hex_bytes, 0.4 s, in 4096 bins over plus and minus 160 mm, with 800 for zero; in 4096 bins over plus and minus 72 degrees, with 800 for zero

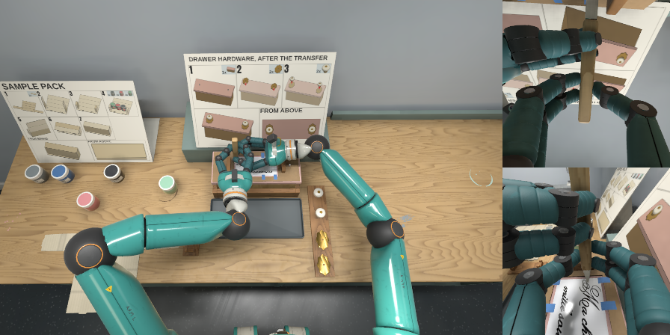R -44 778 398, -98 20 0, -1 0 100, 8, tips 0 -13 144, 12 11 145, -12 12 145. L -48 726 393, -3 20 98, -100 -1 -3, 10, tips 0 14 145, 12 -13 146, -12 -13 146. Base. Camera 956, 0 91 42, 100 0 0

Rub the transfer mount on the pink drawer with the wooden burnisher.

6B07F8208800800800FFF8008008008008008008008008007E62097BF800800800FFF800800800800800800800800800801800802
